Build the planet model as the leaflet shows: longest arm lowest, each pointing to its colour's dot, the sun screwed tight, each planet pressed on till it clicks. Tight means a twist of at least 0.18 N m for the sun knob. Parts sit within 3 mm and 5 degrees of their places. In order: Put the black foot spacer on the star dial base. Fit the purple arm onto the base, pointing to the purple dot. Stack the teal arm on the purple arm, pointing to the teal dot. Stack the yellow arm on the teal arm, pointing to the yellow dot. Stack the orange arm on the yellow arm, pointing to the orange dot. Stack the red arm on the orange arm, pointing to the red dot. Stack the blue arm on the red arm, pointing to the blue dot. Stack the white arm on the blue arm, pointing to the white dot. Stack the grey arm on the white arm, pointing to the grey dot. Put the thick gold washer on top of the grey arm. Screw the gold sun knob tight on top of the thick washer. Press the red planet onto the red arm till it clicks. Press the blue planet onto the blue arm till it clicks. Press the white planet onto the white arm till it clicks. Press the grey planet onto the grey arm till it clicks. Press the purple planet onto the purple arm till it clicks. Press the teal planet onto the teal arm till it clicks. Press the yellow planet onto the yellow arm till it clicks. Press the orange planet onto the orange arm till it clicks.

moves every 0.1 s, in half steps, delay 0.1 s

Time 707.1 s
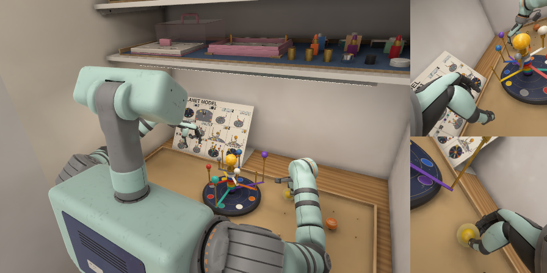C528 R576672446500600501522499598014t513527603i520556605m505552604e558649354 L479634486508599485411500454031t513491605i513431605m505464563e398627452

Rt500496500i500504500m500504500
Rt500490501i500510500m500510501
Rt500487501i500513500m500513501
Ri500509500
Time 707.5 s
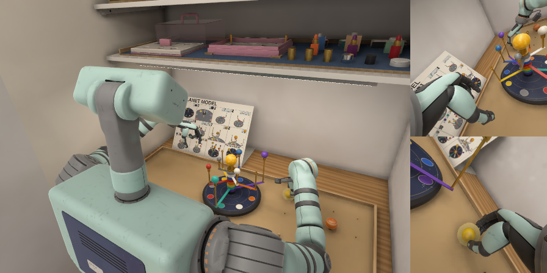C528 R576672446500600501522499598024t513522603i520561605m505558605e558649353 L479634486508599485411500454031t513491605i513431605m505464563e398627452

Rt500493501i500504500
Rt500496500
Ri500499500
hold
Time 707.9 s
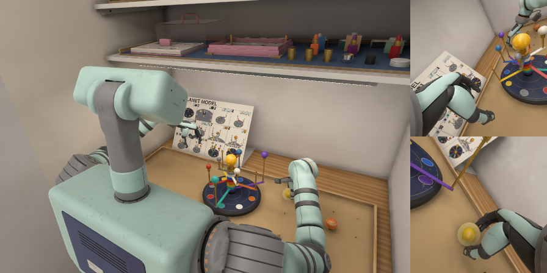C528 R576672446500600501522499598045t513511604i520569605m505568605e558649353 L479634486508599485411500454031t513491605i513431605m505464563e398627452

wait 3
R499492498
R501486497
R499478494
R496466493500496500500
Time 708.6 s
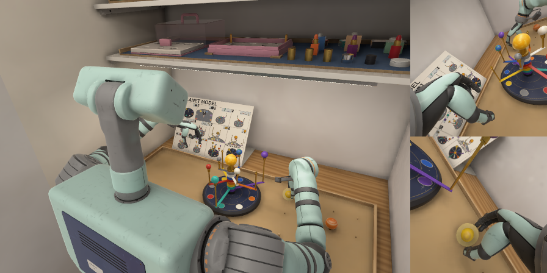C528 R576670446500600501522499598045t513510604i520569605m505568605e558649354 L479634486508599485411500454031t513491605i513431605m505464563e398627452

R495462491500492500500
R495470491500488500500
R496478493500486500500
R500486496500490500500
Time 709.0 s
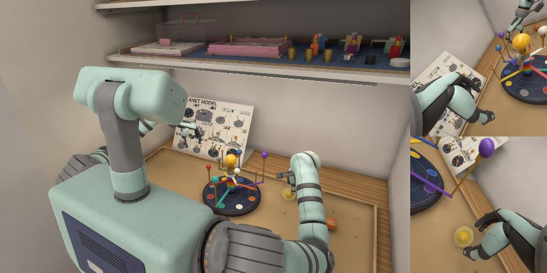C528 R575664445501600501515499599045t513510604i520569605m505568605e560648354 L479634486508599485411500454031t513491605i513431605m505464563e398627452

R500492496
hold
hold
Rt500501500m500499500
R499498498501496497500t500502500
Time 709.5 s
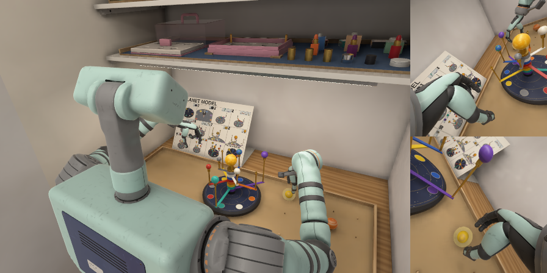C528 R575663444501600501512499599045t513510604i520569605m505568605e561647354 L479634486508599485411500454031t513491605i513431605m505464563e398627452

R498498497502492495500t500506500i500497500m500497500
R495498496501484490500t500503500i500498500m500498500
R495498496502478483500t500502500
R495500496504476479500t500507499i500496499m500496499
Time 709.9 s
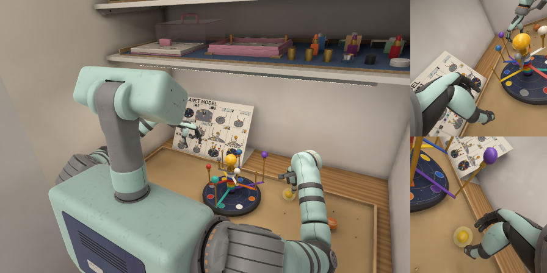C528 R574663444505600502505498600040t513514604i520567605m505566605e561647353 L479634486508599485411500454031t513491605i513431605m505464563e398627452

R494500494505476481500t500501500i500499500m500499500
R496500493505476481500t500505500i500497500m500497500
R494500494506476483500t500497501i500500501m500501501
R494502494506476483500m500501500
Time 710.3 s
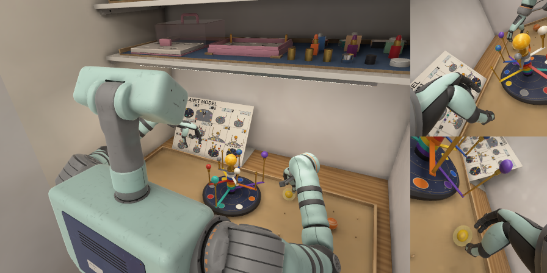C528 R574664444520598508485495599035t513517604i520565605m505564605e562648350 L479634486508599485411500454031t513491605i513431605m505464563e398627452

R496502493508476482500
R496502493509474483500
R494502494509474483500
R496502493509476483500
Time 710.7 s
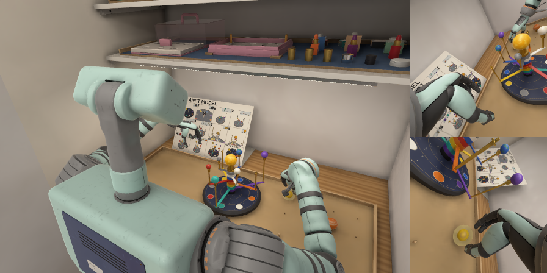C528 R573664443530594518466493594037t513515605i520565606m505565605e563649346 L479634486508599485411500454031t513491605i513431605m505464563e398627452

R496502493510476485500
R496504493512474484500
R498504492512474484500
R498506492513474486500
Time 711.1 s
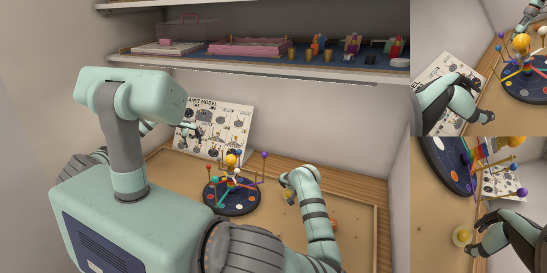C528 R572665442537587532447491585037t513515605i520565606m505565605e564651341 L479634486508599485411500454031t513491605i513431605m505464563e398627452

R496506493514474488500
R496506493516474487500
R496506493516474487500e495510482
R498508492514474488500
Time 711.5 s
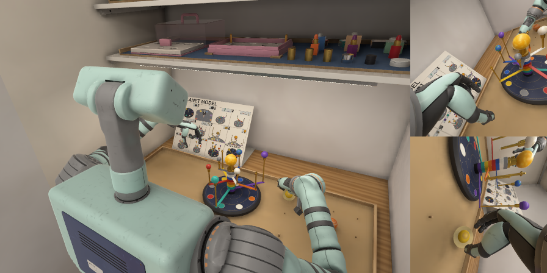C528 R572667442538579548431490571037t513515605i520565606m505565605e565652335 L479634486508599485411500454031t513491605i513431605m505464563e398627452

R498508492515476489500
R499508494516478491500
R500506496512482493500
R498504497508488493500
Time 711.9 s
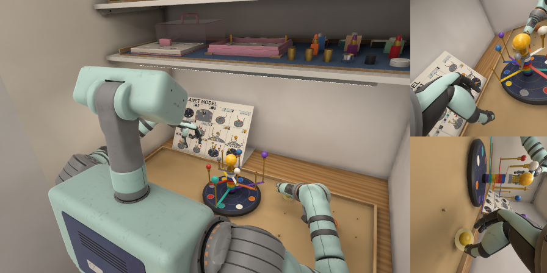C528 R571669441534569564418489556037t513515605i520565606m505565605e564653331 L479634486508599485411500454031t513491605i513431605m505464563e398627452

R498502497504492495500
hold
hold
R499500503
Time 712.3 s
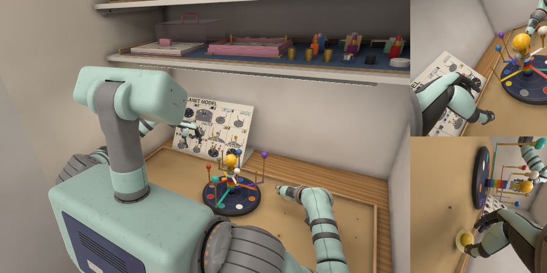C528 R571670441531566568414489550037t513515605i520565606m505565605e564654331 L479634486508599485411500454031t513491605i513431605m505464563e398627452

R499504507
R500508509
R501508511
R504508511
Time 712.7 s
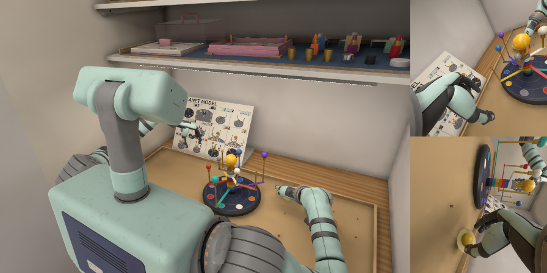C528 R571672442531566568414489550037t513515605i520565606m505565605e564654332 L479634486508599485411500454031t513491605i513431605m505464563e398627452

R505506509
R503504505
R501502502
R500500500
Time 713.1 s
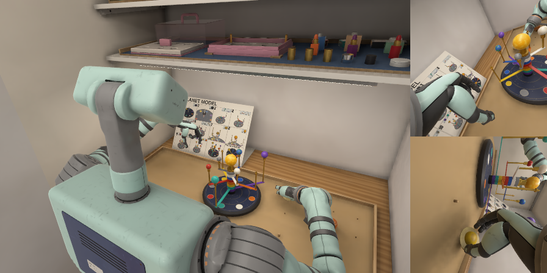C528 R572674445531566568414489550037t513515605i520565606m505565605e563654335 L479634486508599485411500454031t513491605i513431605m505464563e398627452

hold
R499496498
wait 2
R500498500
R500500504
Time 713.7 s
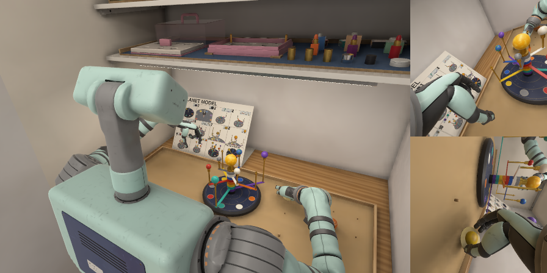C528 R572674445531566568414489550037t513515605i520565606m505565605e563654335 L479634486508599485411500454031t513491605i513431605m505464563e398627452

hold
hold
hold
Rt500506499i500493499m500495500
hold
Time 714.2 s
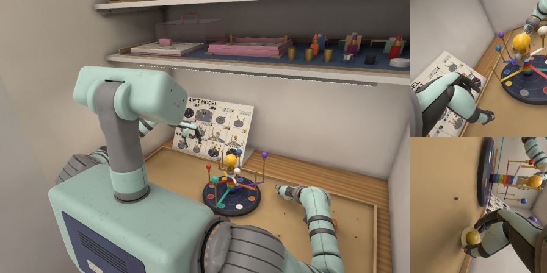C528 R572674446531566568414489550038t513514605i520565606m505565605e563654336 L479634486508599485411500454031t513491605i513431605m505464563e398627452

Rt500501500i500498500
Rt500504499i500499499m500499499
Rt500508499i500497500m500497499
Rt501513498i500495499m500495498
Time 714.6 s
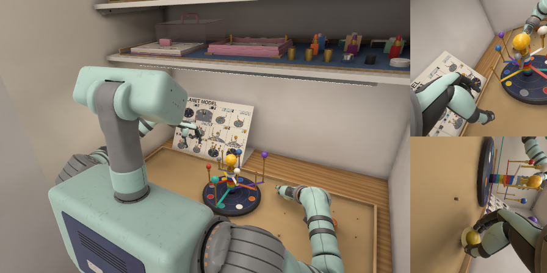C528 R572674446531566568414489550035t513515605i520561605m505563606e563654336 L479634486508599485411500454031t513491605i513431605m505464563e398627452

hold
Rt501512498i499495499m500494499
Rt501507499
Rt501505499m500498500
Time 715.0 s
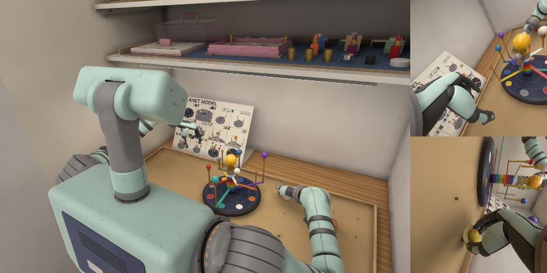C528 R572674446531566568414489550026t513521604i520559605m505560604e563654336 L479634486508599485411500454031t513491605i513431605m505464563e398627452

hold
hold
Rt500507499m500498500
hold
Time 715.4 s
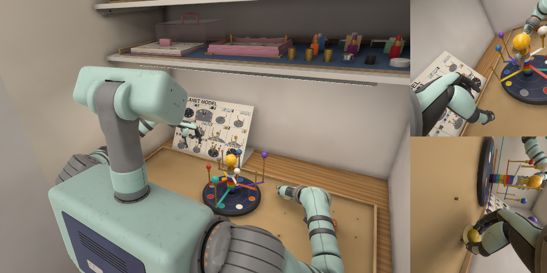C528 R572674446531566568414489550026t513520604i520559605m505559604e563654336 L479634486508599485411500454031t513491605i513431605m505464563e398627452

hold
Rt500503500i500498500m500499500
R498496497t501500500i500499500m500500499
R499494494t500499500i500501500m500501500
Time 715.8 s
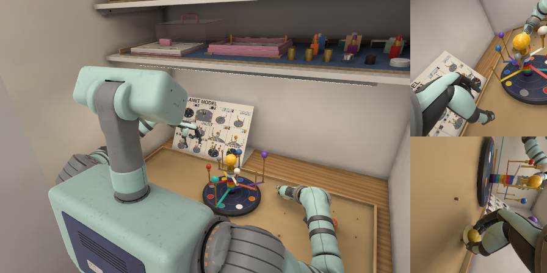C528 R572674446531566568414489550026t512520605i520559605m505559605e563654336 L479634486508599485411500454031t513491605i513431605m505464563e398627452

R498492492t500498500i500502500m500502500
Rt500498500i500503500m500503500
R498496497t500497500m500502500
hold
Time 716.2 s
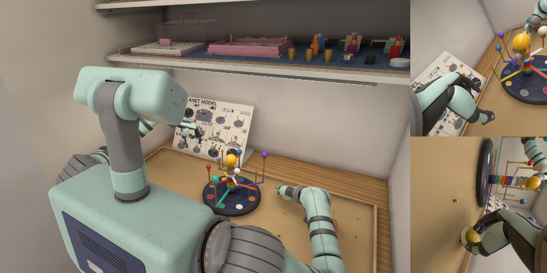C528 R572674445531566568414489550029t513519605i520561605m505561605e563654335 L479634486508599485411500454031t513491605i513431605m505464563e398627452

Ri500501500m500501501
hold
Rt500499500
hold
R496496500
R493496504
R495498503
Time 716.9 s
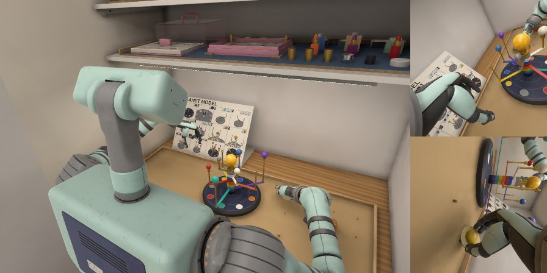C528 R571674445531566568414489550033t513516605i520562605m505562605e563654335 L479634486508599485411500454031t513491605i513431605m505464563e398627452

R498500501
R500500500
hold
hold
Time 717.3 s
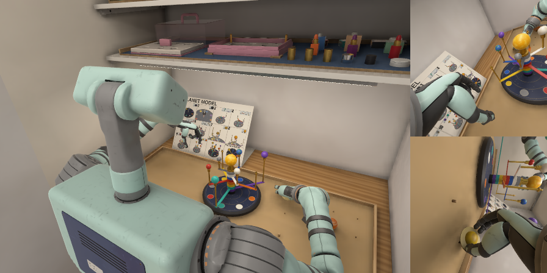C528 R571674446531566568414489550033t513516605i520562605m505563605e563654336 L479634486508599485411500454031t513491605i513431605m505464563e398627452

Rt500503500i500497500m500497500
Rt500506500i500495500m500495500
Rm500499500
Rt500501500i500495500
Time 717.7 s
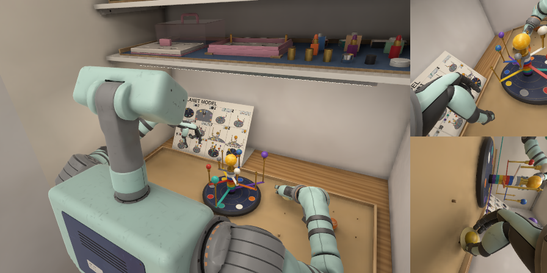C528 R571674446531566568414489550029t513518605i520559605m505562606e563654336 L479634486508599485411500454031t513491605i513431605m505464563e398627452

Ri500495500
Ri500495500
R500498500t500499500i500495500
Ri500495500
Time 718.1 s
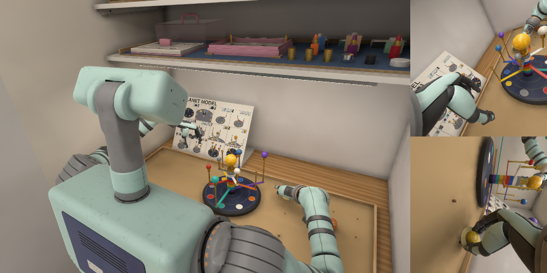C528 R571674446531566568414489550026t512519605i520554605m505561606e563654336 L479634486508599485411500454031t513491605i513431605m505464563e398627452

Rt500503499i500499499m500498499
Rt501508499i499498499m500497499
Rt501509498m500496499
Rt501504500m500499500
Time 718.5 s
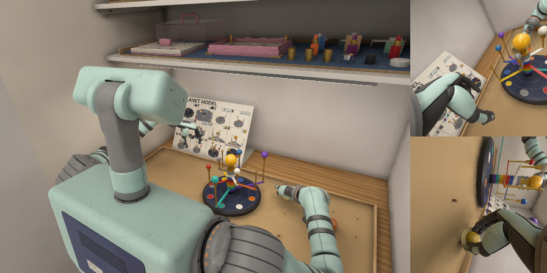C528 R571674446531566568414489550023t512521604i520553605m505559605e563654336 L479634486508599485411500454031t513491605i513431605m505464563e398627452

Ri500497499m500499500
Rt500502500
Rt500503499i500496499
Rt500504499m500499500
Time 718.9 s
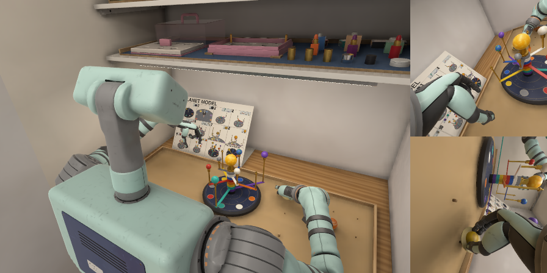C528 R571674446531566568414489550022t512521605i520553605m505558605e563654336 L479634486508599485411500454031t513491605i513431605m505464563e398627452

hold
hold
hold
hold
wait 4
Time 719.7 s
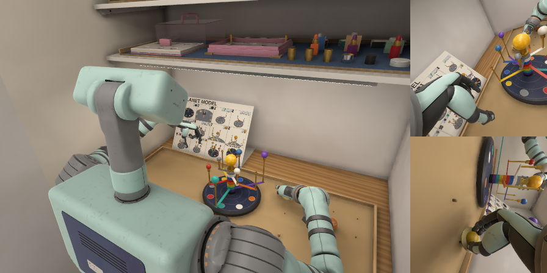C528 R571674446531566568414489550021t512521604i520553605m505557605e563654336 L479634486508599485411500454031t513491605i513431605m505464563e398627452

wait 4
Rt501502500i500498500
Rt501500500i500499500
Rt500499500i500501500m500501500
Rt500498500i500502500m500502500
Rt500498500i500503500m500503500
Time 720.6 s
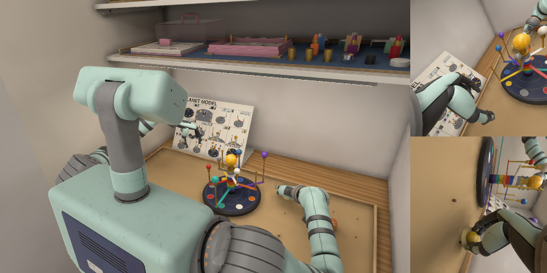C528 R571674446531566568414489550022t512520604i521554606m505557605e563654336 L479634486508599485411500454031t513491605i513431605m505464563e398627452

Rt500497500i500503500m500504500
Rt500492500i500512500m500509501
Rt501487500i500516500m500514501
Rt501483500i500520500m500518501
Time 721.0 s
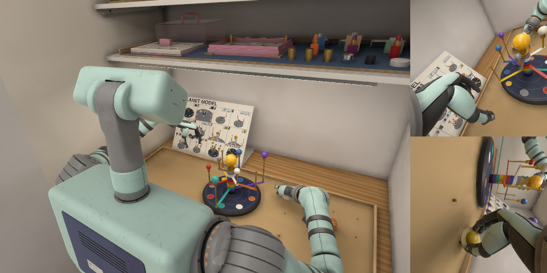C528 R571674446531566568414489550034t512515605i521561606m505564605e563654336 L479634486508599485411500454031t513491605i513431605m505464563e398627452

Rm500512500
hold
hold
Rt500499500
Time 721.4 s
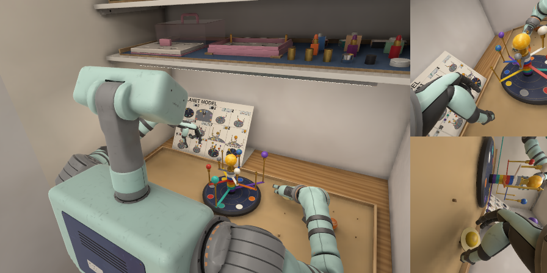C528 R571674446531566568414489550064t513501605i521578606m505578606e563654336 L479634486508599485411500454031t513491605i513431605m505464563e398627452

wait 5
R500498500
R501500502
R502502503
R503502505
R504502507
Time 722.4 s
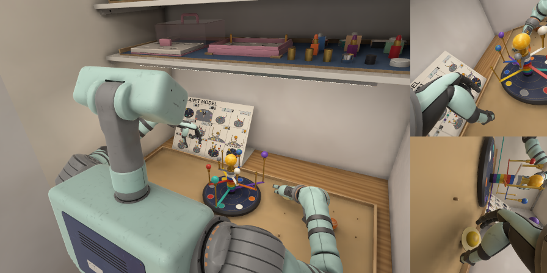C528 R571675447531566568414489550065t513500605i521578606m505578606e562654337 L479634486508599485411500454031t513491605i513431605m505464563e398627452

R503504505
R502504503
R502500503
R501500502
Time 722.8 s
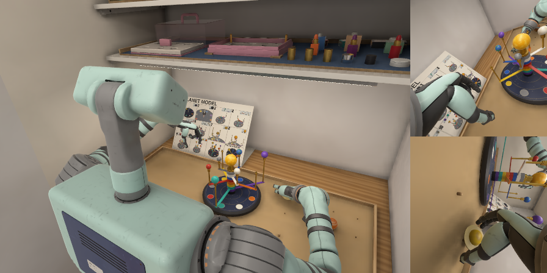C528 R572676449531566568414489550065t513500605i521578606m505578606e562653339 L479634486508599485411500454031t513491605i513431605m505464563e398627452

hold
hold
Rt500501500i499500500m500499500
R501496497t500505500i499497500m500495500
hold
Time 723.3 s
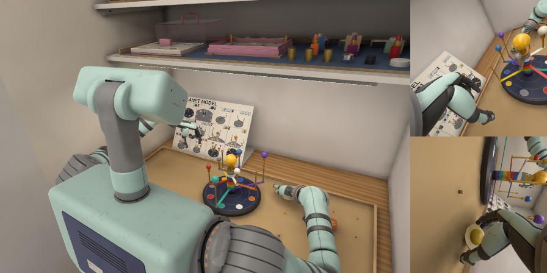C528 R572677449531566568414489550064t513501605i520578606m505578606e562653339 L479634486508599485411500454031t513491605i513431605m505464563e398627452

Ri500497500m500495500
Rt500504500i500497500m500495500
Rt500504500i500497500m500495500
Rt500504500i500497500m500495500
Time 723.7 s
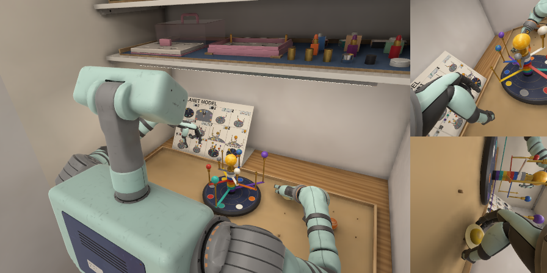C528 R573677449531566568414489550054t513506605i520574606m505572606e562653339 L479634486508599485411500454031t513491605i513431605m505464563e398627452

Rt500504500i500496500m500495500
Rt500504500m500495500
Rt500504500i500496500m500494500
Rt500504500i500496500m500494500
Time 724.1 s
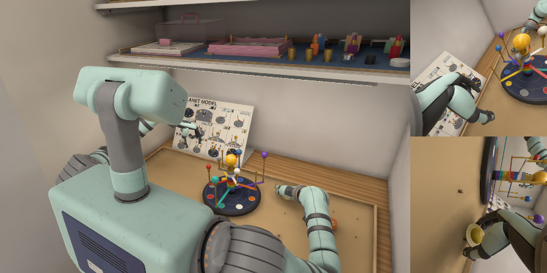C528 R573677449531566568414489550045t513510605i520570606m505566606e562653339 L479634486508599485411500454031t513491605i513431605m505464563e398627452

Rt500504500i500496500m500494500
Rt500504500i500495500m500494500
Rt500499500i500495500m500494500
Ri500500499m500494500
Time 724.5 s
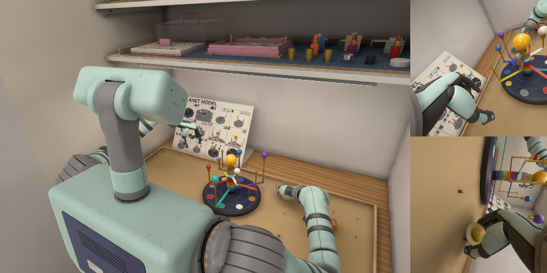C528 R573677449531566568414489550037t513513605i520566606m505559606e562653339 L479634486508599485411500454031t513491605i513431605m505464563e398627452

Rt500503499i500499499m500499499
Rt501510499i500498500m500499499
Rt501513498i500495499m500499498
Rt500508499i500496500m500498499
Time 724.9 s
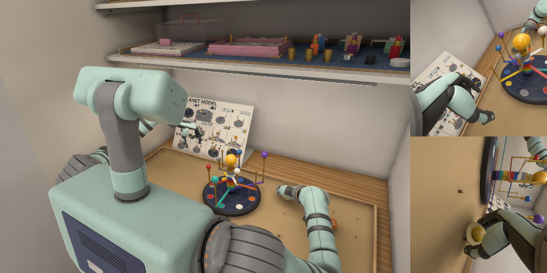C528 R573677449531566568414489550034t513514604i520565605m505557605e562653339 L479634486508599485411500454031t513491605i513431605m505464563e398627452

Rt500507499i500495499m500496499
Ri499496500m500495499
Ri499495500
Rt500505500
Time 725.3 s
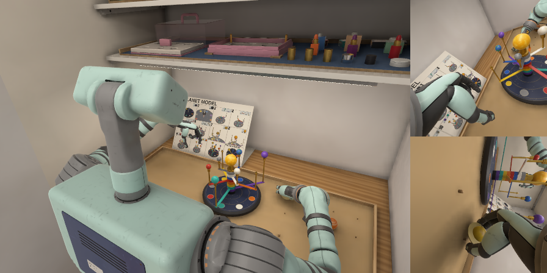C528 R573677449531566568414489550028t513518604i520562605m505555605e562653339 L479634486508599485411500454031t513491605i513431605m505464563e398627452

Rm500497500
Rt500507500m500498500
Rt500507499
Rt500508499
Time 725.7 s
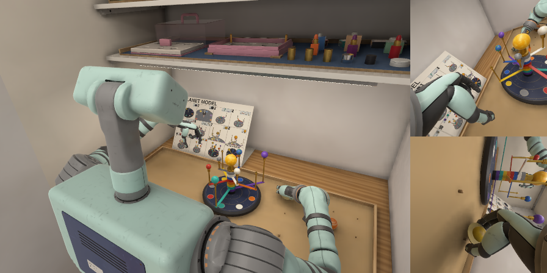C528 R573677449531566568414489550029t513517604i520562605m505555605e562653339 L479634486508599485411500454031t513491605i513431605m505464563e398627452

R499488498499498503500m500497499
R499480498496500505500
R502472499486504508500i500495499
R503470501480506513500
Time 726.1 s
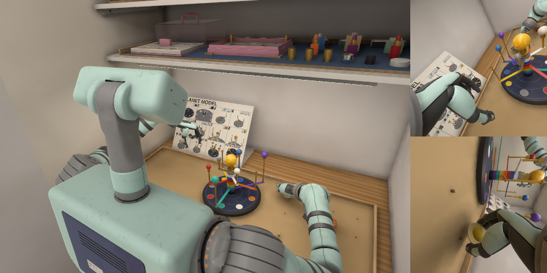C528 R573674449530569566414489550028t512517604i520562605m505555605e563652340 L479634486508599485411500454031t513491605i513431605m505464563e398627452

R502474503477510515500t501509499m500496499
R501480506476514514500i499495499
R499482507477518513500
R499486507477520513500
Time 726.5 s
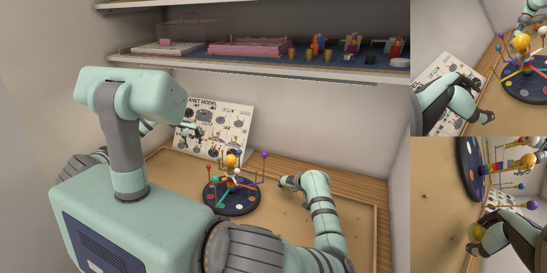C528 R573670450527582550421489560028t513518604i520561605m505555605e567646345 L479634486508599485411500454031t513491605i513431605m505464563e398627452

R499488507477520513500
R499488507477520513500
R502488508477520515500
R500488509478518517500
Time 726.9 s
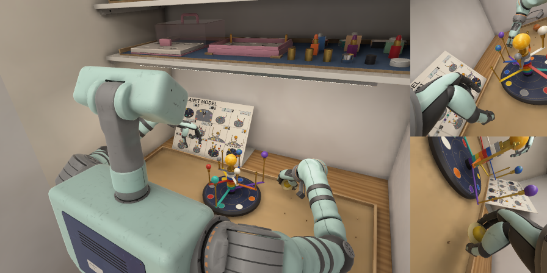C528 R573668452524592530432494573028t513518604i520561605m505555605e569640351 L479634486508599485411500454031t513491605i513431605m505464563e398627452

R500486509480516518500
R502486508483516519500
R504488507483516519500
R503488505483516519500
